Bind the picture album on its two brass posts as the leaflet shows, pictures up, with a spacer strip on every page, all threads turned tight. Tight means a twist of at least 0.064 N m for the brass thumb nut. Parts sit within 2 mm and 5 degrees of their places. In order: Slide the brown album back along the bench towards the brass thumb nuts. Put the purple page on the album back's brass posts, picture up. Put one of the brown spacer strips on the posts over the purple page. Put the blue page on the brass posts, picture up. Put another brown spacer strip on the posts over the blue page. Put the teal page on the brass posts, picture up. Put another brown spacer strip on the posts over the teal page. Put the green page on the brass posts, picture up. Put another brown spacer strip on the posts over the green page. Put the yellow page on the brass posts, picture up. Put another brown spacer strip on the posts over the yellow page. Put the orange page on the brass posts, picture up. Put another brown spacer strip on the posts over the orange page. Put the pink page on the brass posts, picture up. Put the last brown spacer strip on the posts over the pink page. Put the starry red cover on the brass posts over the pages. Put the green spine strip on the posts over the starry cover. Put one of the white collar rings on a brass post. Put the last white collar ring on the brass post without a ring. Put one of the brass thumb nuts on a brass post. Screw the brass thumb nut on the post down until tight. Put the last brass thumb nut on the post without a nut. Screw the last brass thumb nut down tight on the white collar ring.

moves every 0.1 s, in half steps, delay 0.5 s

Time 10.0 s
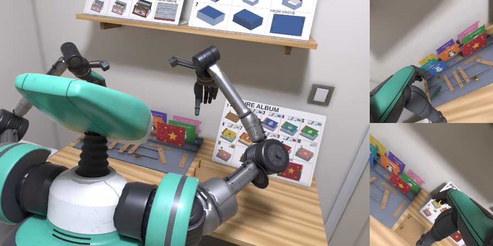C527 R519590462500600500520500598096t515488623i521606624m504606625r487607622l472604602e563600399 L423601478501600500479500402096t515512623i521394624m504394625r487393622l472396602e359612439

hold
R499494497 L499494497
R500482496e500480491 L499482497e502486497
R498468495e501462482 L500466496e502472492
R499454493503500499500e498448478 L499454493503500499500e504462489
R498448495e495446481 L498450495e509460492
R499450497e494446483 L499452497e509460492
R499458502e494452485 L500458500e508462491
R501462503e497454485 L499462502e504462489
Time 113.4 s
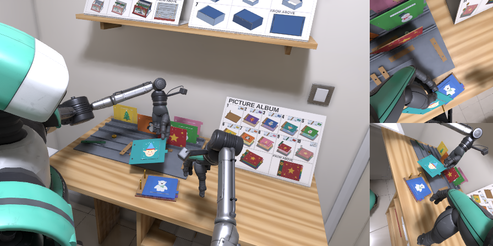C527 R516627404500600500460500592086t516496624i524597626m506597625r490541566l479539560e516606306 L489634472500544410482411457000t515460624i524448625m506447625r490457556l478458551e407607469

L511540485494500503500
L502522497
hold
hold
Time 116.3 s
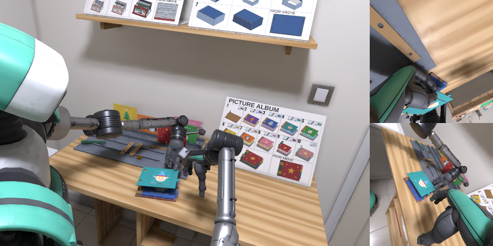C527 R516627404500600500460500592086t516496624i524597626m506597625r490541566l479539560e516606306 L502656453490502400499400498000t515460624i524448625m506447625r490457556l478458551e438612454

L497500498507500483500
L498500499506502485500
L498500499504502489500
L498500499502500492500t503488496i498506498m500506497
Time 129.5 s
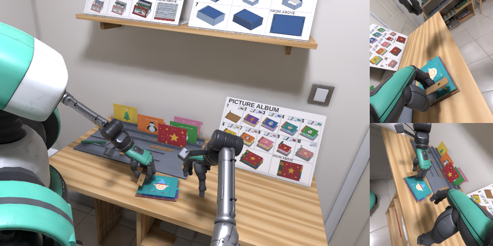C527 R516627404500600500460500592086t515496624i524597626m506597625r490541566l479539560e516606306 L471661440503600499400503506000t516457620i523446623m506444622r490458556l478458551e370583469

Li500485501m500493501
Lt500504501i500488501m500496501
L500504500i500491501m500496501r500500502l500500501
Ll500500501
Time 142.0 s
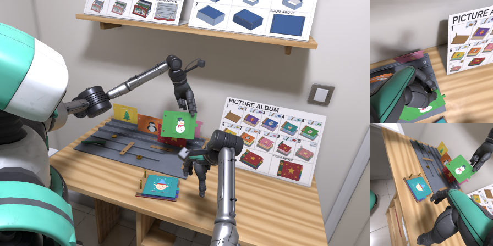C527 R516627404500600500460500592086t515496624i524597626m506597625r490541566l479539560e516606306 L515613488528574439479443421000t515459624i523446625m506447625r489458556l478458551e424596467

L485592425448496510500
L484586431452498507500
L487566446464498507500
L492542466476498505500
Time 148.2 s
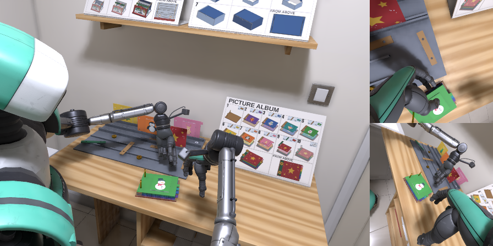C527 R516627404500600500460500592086t516496624i524597626m506597625r490541566l479539560e516606306 L496652463514548413478416450028t515475624i524431625m506431626r490460566l479460560e403618464

L440504544533552470500
L440504544533554470500
L438504545532554472500
L437506547532554472500e439426502
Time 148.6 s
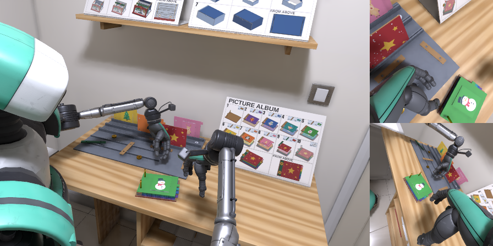C527 R516627404500600500460500592086t515496624i524597626m506597625r490541566l479539560e516606306 L483653473493567426442437448029t515475624i524431625m506431626r490460566l479461560e393614467

L444504542530548476500e450428499
L458502529524538482500e465472492
L464504523518532485500e471528482
L462510522518532485500e474554476
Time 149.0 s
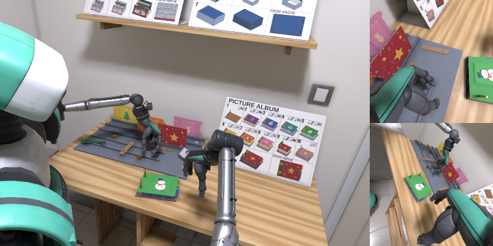C527 R516627404500600500460500592086t515496624i524597626m506597625r490541566l479539560e516606306 L470655484485585449414464465029t515475624i524431625m506431626r490460566l479461560e379607467

L453508531522538481500
L446508534526544478500
L452506528522538482500
L469504519513526489500
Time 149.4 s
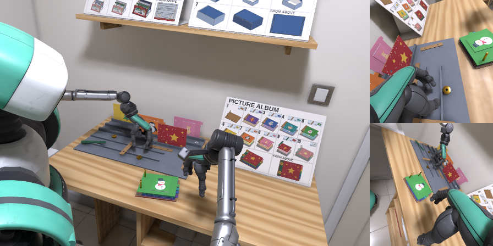C527 R516627404500600500460500592086t515496624i524597626m506597625r490541566l479539560e516605305 L460655493488596474401486492029t515475624i524431625m506431626r490460566l479461560e368595467

L486502508507512495500
L498502503503504499500
hold
L501498498
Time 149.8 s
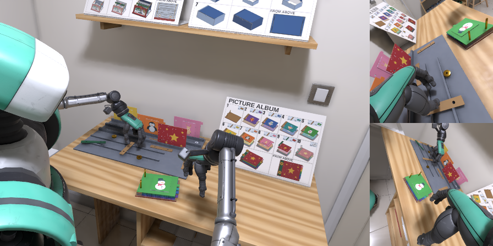C527 R516627404500600500460500592086t515496624i524597626m506597625r490541566l479539560e516606306 L451657500499600492402500518029t515475624i524431625m506431626r490460566l479460560e362607461

hold
L498500499
L497508501
L497516501
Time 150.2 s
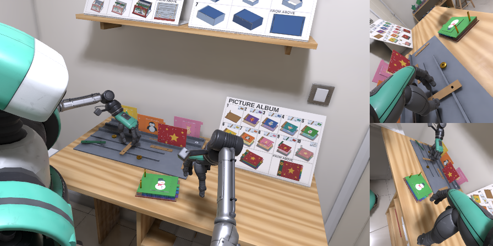C527 R516627404500600500460500592086t516496624i524597626m506597625r490541566l479539560e516606306 L447658503504600500405504530029t515475624i524431625m506431626r490460566l479460560e361610459

L497524501
L497528501
L497522501
L497512501t500496500i500503500m500504500
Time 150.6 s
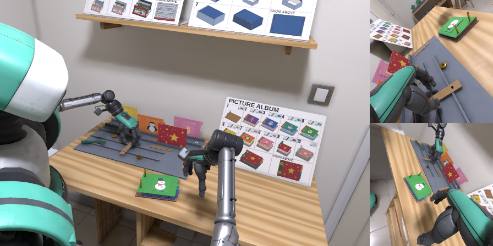C527 R516627404500600500460500592086t515496624i524597626m506597625r490541566l479539560e516606306 L447658503503600499405503530029t515475624i524431625m506431626r490460566l479461560e361610459

Lt500494500i500505500m500506500
Lt500494500i500505500m500506500
Lt500494500i500505500m500505500
Lt500496499i500502500m500502499
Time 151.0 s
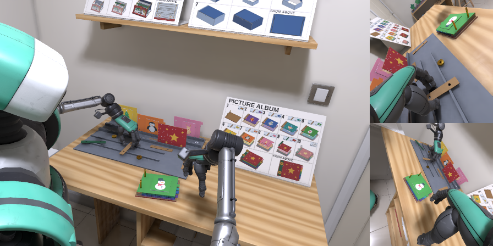C527 R516627404500600500460500592086t516496624i524597626m506597625r490541566l479539560e516606306 L446663503503600499405503530029t515475624i524431625m506431626r490460566l479460560e362612458

Lt501490497i499504499m500504498r500500498l500500498
Lt502484495i499506498m500507497r500500497
Lr500500497l501500497
Lt501485496i499508498m500508497r500500497
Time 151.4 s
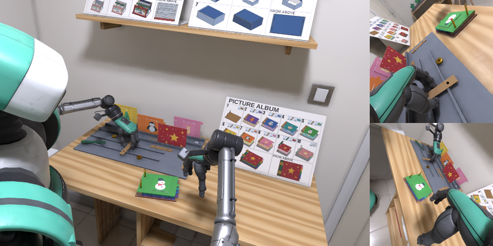C527 R516627404500600500460500592086t516496624i524597626m506597625r490541566l479539560e516606306 L446664504503600499405503530020t515471625i524436625m506436626r490460566l479461560e362612458

Lr500500497l501500498
Lr500500497l500500498
L500496500t501486495i499507497r500500497l500500498
L500488500t501487496i499506498m499506498r500499497l500500498
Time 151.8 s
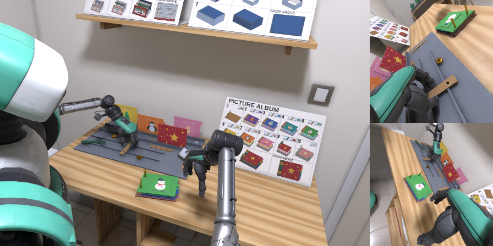C527 R516627404500600500460500592086t515496624i524597626m506597625r490541566l479539560e516606306 L446664504503600499405503530016t515469624i523437625m506438625r490460564l479460558e362612458

L500480500t501488497i500505498l500499498
L500474500r500499498l500499498
L500472500t501487496i499506498l500499498
L500476500t501488496r500499499
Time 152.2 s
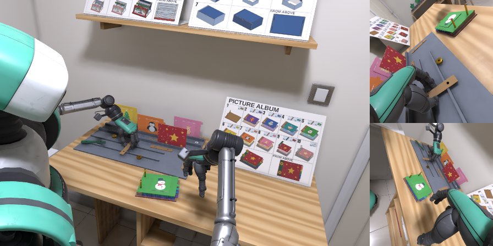C527 R516627404500600500460500592086t515496624i524597626m506597625r490541566l479539560e516606306 L446664504503600499405503530015t515468624i523438626m506438625r490460561l479460555e362612458

L500486500
hold
Lt501487496m500507497r499499499l500499499
Lt501486496i499507498
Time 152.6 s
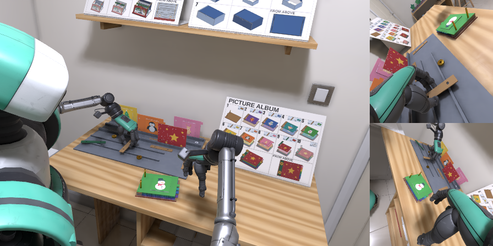C527 R516627404500600500460500592086t515496624i524597626m506597625r490541566l479539560e516606306 L446661504503600499405503530015t515469624i524438625m506438625r490459558l478459553e361611458

L502498497t501485496r499498499
L509494484r500499500
L519488467
L534480441t501486496e490498494
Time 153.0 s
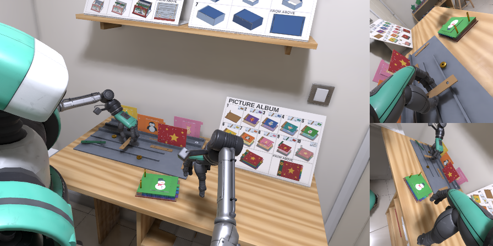C527 R516627404500600500460500592086t516496624i524597626m506597625r490541566l479539560e516606306 L446657504503600499405503530015t515469624i523438625m506438625r490459557l478459552e361611458

L548472419e490498494
L556466405503500499500t501487496i499506498e494494499
L559464400t501488496m500506497e498490503
L559462400e507482513
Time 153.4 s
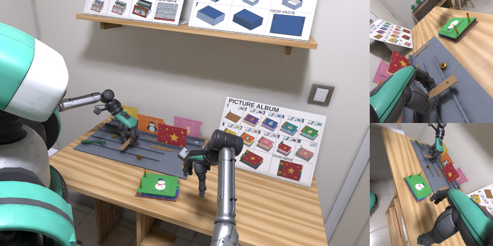C527 R516627404500600500460500592086t516496624i524597626m506597625r490541566l479539560e516606306 L447657502503600499405503530015t515468624i523438625m506438625r490457556l478458551e361611458

L561464401501498498500m500506498e516474521
L560472403501496498500t501486496m500507498e517462526
L558478406501494498500t501484495i499507498m500508497e525444533
L549498417501490498500e530434533
